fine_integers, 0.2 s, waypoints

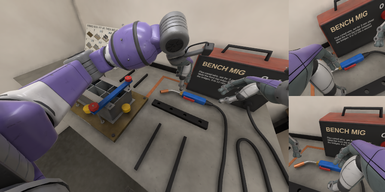R 544 -75 179, -2 57 -82, 100 0 -2, 43, tips 15 18 124, 24 75 126, 7 76 125, -10 40 66. L 539 71 180, -5 -20 -98, -100 1 5, 51, tips 15 -14 124, 24 -80 126, 7 -80 125, -10 -40 66. Base. Camera 171 42 439, 60 36 -71, 52 -85 0
54412,-7535,17897,-18741,-18669,-5629,4252,1521,1800,12437,2393,7530,12564,664,7575,12543,-985,4048,6558,53898,7070,18014,20898,-20931,1617,5112,1500,-1398,12447,2372,-7993,12593,685,-8027,12530,-1018,-4002,6609,0,0,0

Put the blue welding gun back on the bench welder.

done
